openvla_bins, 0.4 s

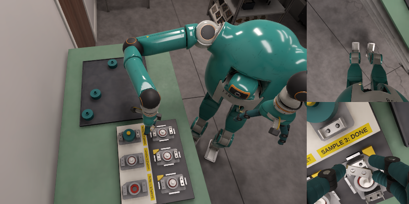R -14 111 900, -1 52 86, 27 -82 50, 30, tips 0 -24 146, 12 21 146, -12 26 147. L 353 88 665, 0 53 85, -87 -41 26, 126, tips 0 75 145, 12 -74 147, -12 -74 147. Base. Camera 916, 1 -53 -85

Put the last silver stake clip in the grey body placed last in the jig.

144 186 90 128 102 85 54 128 128 128 128 128 128 128 128 128 128 128 128 128 128 128 255 128 128 128 128 128 128 128 128 128 128 128 128
